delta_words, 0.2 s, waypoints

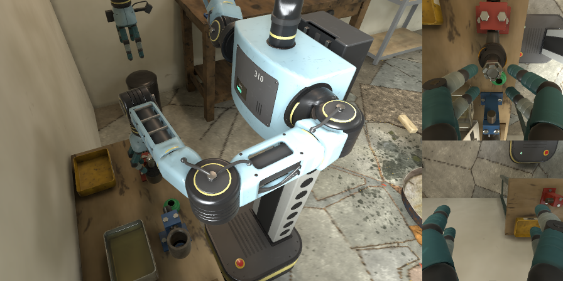R -271 444 867, 0 100 0, 41 0 -91, 112, tips 19 -66 131, 19 66 131, -19 66 131, -19 -66 131. L -175 622 506, 0 100 0, 91 0 40, 39, tips 19 27 131, 19 -27 131, -19 -27 131, -19 28 131. Base. Camera 778, 0 72 69, 100 0 0

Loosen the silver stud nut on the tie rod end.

R tipaway 0 L left 7 down 1 near 1 cw 21 close 1t500500500i500500500m500500500r500500500
